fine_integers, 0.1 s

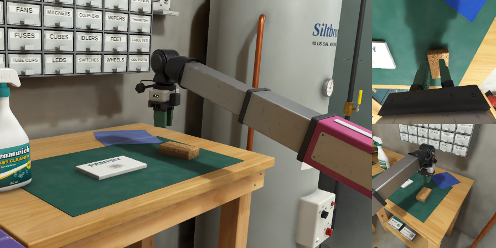R 812 -19 957, -1 -1 -100, 24 -97 0, 24. Camera -52 876 1221, 64 -74 -21, -75 -66 6
81173,-1931,95706,31130,3835,-118,2400

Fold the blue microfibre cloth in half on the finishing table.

86165,1815,94727,31107,4384,-5,2400
